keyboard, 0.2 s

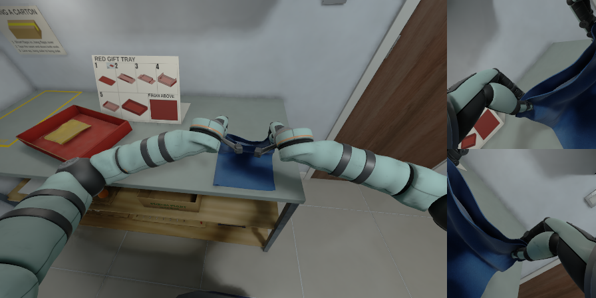R 152 409 418, 2 94 35, 7 -35 93, 0, tips 12 33 106, 19 42 105, 3 42 106. L -9 393 433, 6 94 34, -17 35 -92, 0, tips 13 -30 106, 14 -43 105, 4 -41 107. Base. Head 8 36. Camera 1311, -2 73 68, 100 3 0

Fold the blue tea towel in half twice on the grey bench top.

R> a1 f6 s10 i3 L> a1 f7 s11 i3 l1
